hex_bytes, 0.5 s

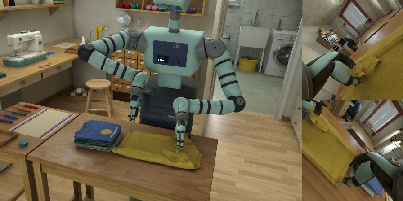R -52 599 1155, 0 100 0, -29 0 -96, 36, tips 12 15 105, 18 64 106, 4 63 105. L 159 643 986, -1 93 -36, 3 36 93, 37, tips 12 -14 105, 18 -64 105, 4 -64 105. Base. Camera 689, 2 40 92, 100 -5 0

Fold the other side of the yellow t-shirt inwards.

7FB7C78C98008008008CB8008008008008008008008008007378E85F56317E67B58AD800800800800800800800800800800800800
